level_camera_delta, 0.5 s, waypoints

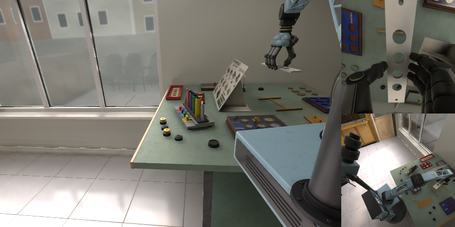R 624 187 1138, -2 100 1, -100 -2 -6, 52, tips 0 -39 176, 30 36 178, 0 36 178, -30 37 178. Base. Camera 441, -2 38 93, 100 5 0

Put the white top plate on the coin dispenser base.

R344441461499495501485t500525493i500486497m500485497r500486497
